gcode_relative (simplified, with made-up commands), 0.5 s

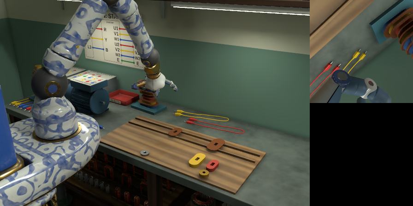R 569 -49 142, 48 22 -85, 78 35 53, 115, tips 0 27 99, 73 42 146, -73 42 145. Base. Camera -529 -857 693, 73 55 -39, 59 -81 -3

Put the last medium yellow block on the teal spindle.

G91 G1 X-50.0 Y-91.7 Z-17.2 A-0.5 B1.0 C19.9 S114.6
M100 (thumb) 0.0 -1.0 -1.1
